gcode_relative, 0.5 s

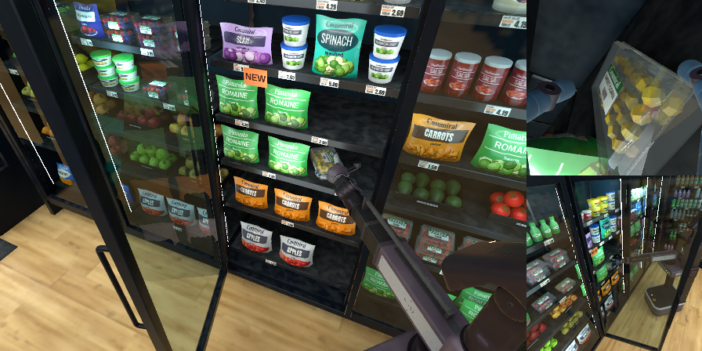R 865 -131 76, 93 -30 -23, -21 7 -97, 116, tips 0 -49 145, 67 34 148, -63 38 148. Camera -148 575 999, 72 -27 -63, -36 -93 -1

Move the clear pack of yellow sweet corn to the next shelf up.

G91 G1 X-29.0 Y29.6 Z1.2 A0.0 B-0.1 C-15.2 S101.3
